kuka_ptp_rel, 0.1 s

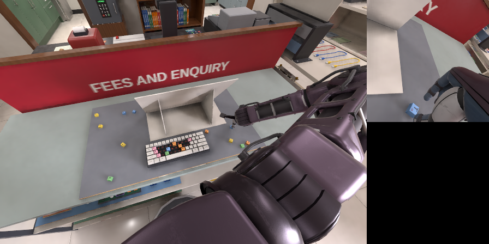R joints 2 96 -54 117 21 -56 126, 299 -480 57, 0 0 -100, 50 -87 0, 14, tips 12 21 105, 13 58 106, 6 37 62, -9 34 56, -18 33 50. Torso joints 664. Base. Head -34 54. Camera 111 -44 625, 49 -32 -81, -55 -83 0

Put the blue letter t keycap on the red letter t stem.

PTP_REL {A1 -0.04, A2 0.03, A3 -0.07, A4 -0.08, A5 -0.06, A6 0.14, A7 0.07}
GRIP(14.0)
